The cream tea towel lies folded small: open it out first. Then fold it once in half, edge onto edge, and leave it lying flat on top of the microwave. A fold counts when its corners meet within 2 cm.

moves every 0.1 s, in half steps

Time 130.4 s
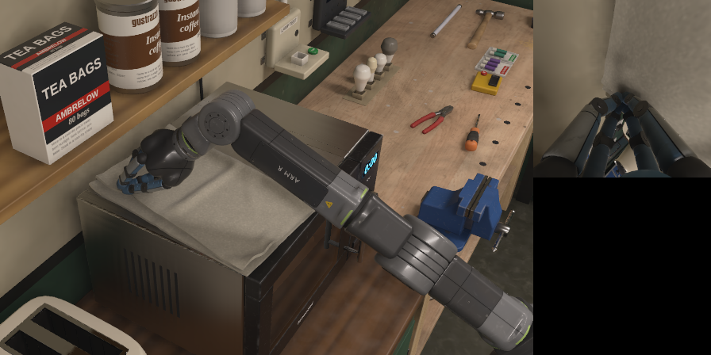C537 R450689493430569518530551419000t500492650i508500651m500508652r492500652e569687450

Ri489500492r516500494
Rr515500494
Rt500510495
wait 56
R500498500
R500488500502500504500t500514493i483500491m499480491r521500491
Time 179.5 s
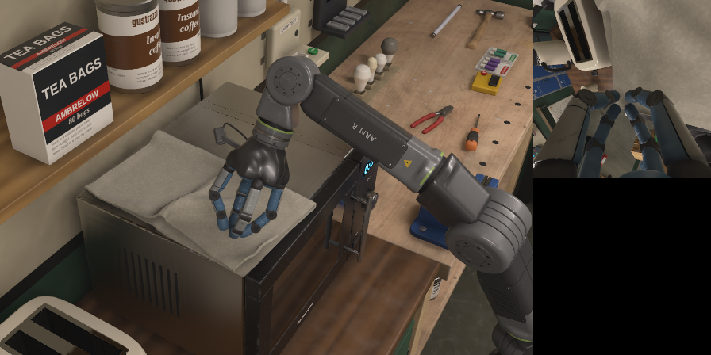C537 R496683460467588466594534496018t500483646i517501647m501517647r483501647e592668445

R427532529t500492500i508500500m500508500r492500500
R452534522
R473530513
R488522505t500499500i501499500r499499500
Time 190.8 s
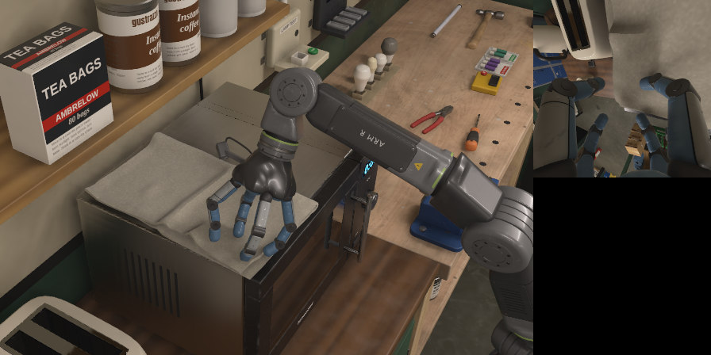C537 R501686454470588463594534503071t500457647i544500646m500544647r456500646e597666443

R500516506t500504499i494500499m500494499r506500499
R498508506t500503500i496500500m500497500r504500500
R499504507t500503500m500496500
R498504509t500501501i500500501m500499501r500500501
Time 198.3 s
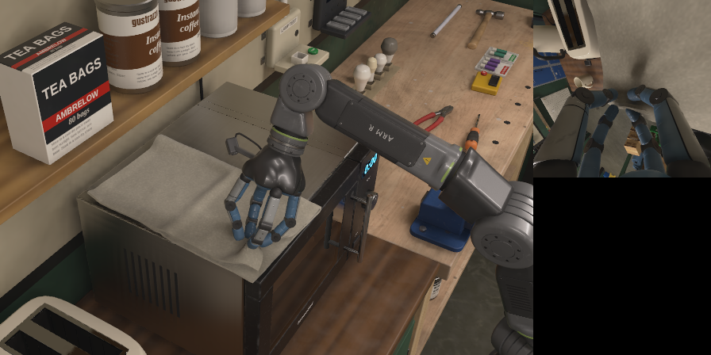C537 R505686458470588463594534503024t500480647i522501647m500520647r481500647e601664444

hold
Rt500498500i501499499m500502500r497500500
Rt500496500i502500499m500504500r496500500
Rm500503500
Ri502500500
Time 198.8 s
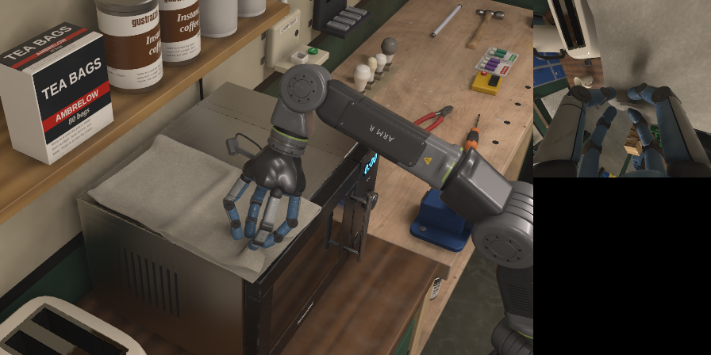C537 R505686457470588463594534503032t500476647i524500646m500524647r476500647e601664444

Rt500498500i503500500m500503500r497500500
R503502500t500497500i504500500m500504500r496500500
Rt500497500r497500500
hold
Rt500497500i503500500m500502500r498500500
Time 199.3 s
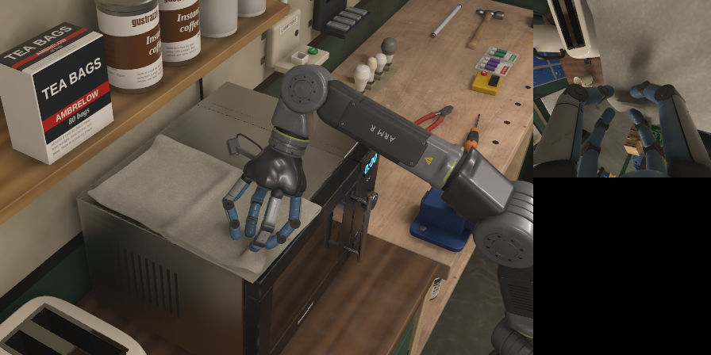C537 R505686457470588463594534503039t500472647i528500646m500528647r472500647e601664444

Rt500497500i504500500m500503500r496500500
Rt500497500i503500500r497500500
hold
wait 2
R503480497t500498500i502500500m500502500r498500500
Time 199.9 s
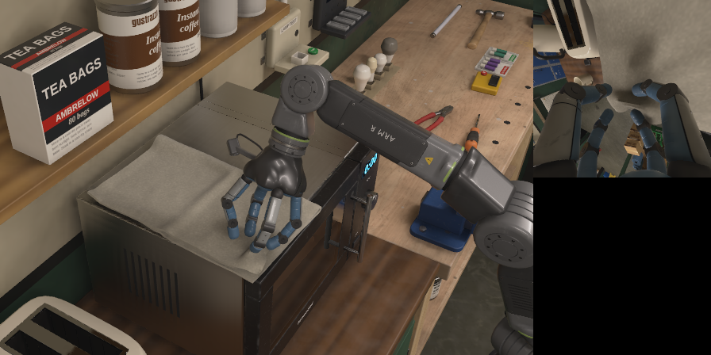C537 R505686457470588463594534503046t500469647i531500646m500530647r469500647e602664444

R507460495t500497500i503500500m500503500r497500500
R516436490m500503500r497500500
R523424486t500498500i502500500m500503500r497500500
R534414479t500498500i503500500m500503500r497500500
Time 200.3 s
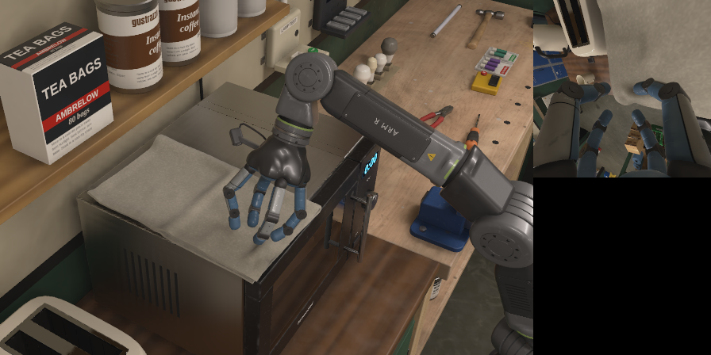C537 R507680457470588463594534503051t500466647i534500646m500533647r467500647e600664445

R537414479t500498500
R530434481
R518460489
hold
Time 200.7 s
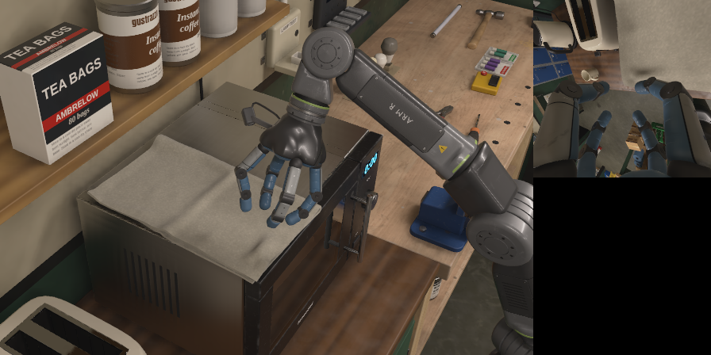C537 R512668454469588463594534503056t500464647i536500646m500536647r464500647e600665446

hold
R501498498
hold
R503498500t500498500i502500500m500503500r498500500
R517494496
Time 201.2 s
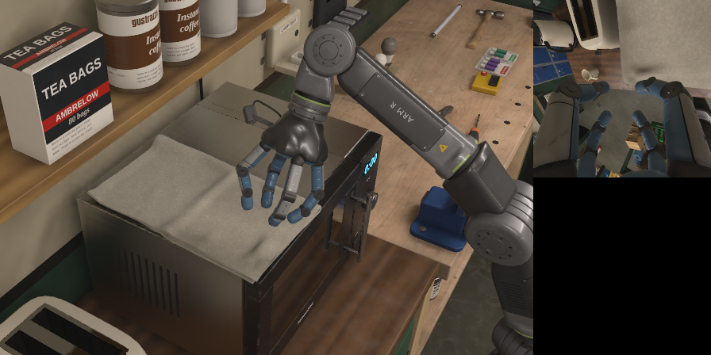C537 R512667453470588463594534503057t500464647i537500646m500536647r464500647e599665446

R533488492t500498500i502500500r498500500
R549482487t500497500i503500500m500503500r496500500
R557480486r497500500
R558480484t500496500i505500500m500504500r496500500
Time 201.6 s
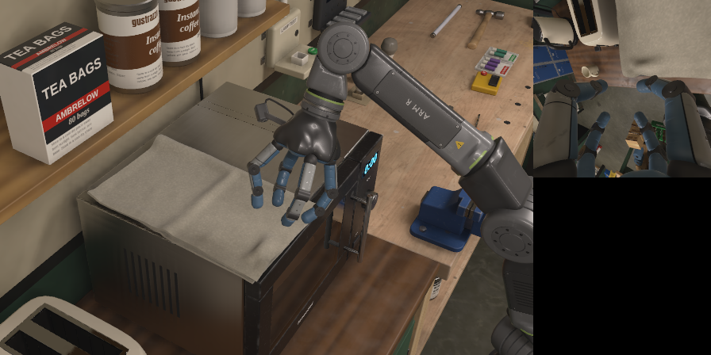C537 R517665452470588463594534503064t500460647i540500647m500540647r460500647e606662445

R560480486t500498500i502500500m500502500r498500500
R558480484t500495500i505500500m500505500r495500500
R557480486
R543484490
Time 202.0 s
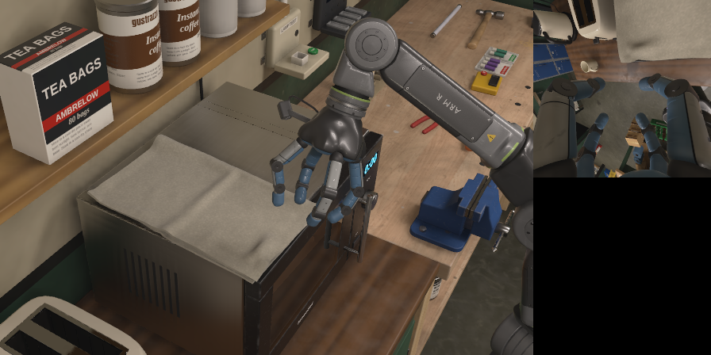C537 R526662449470588463594534503073t500455647i544500647m500544647r456500647e616660448

R526490494
hold
hold
hold
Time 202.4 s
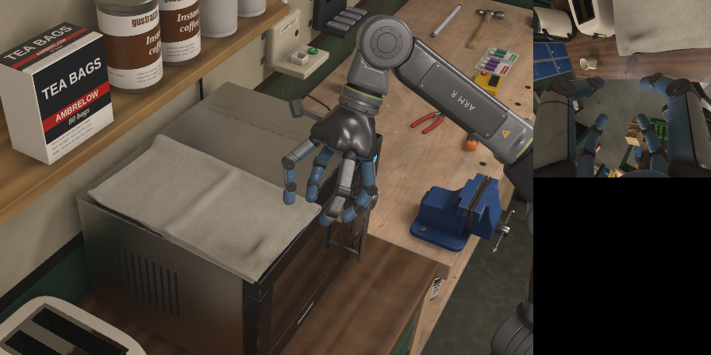C537 R529661449470588463594534503075t500454647i545500647m500545647r455500647e619659449

hold
hold
hold
hold
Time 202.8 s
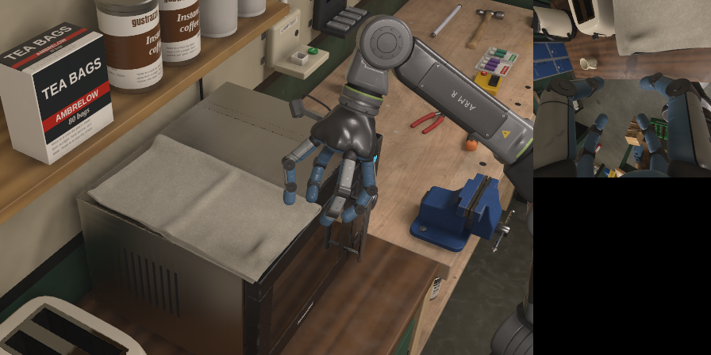C537 R529661449470588463594534503075t500454647i545500647m500545647r455500647e619659449

hold
hold
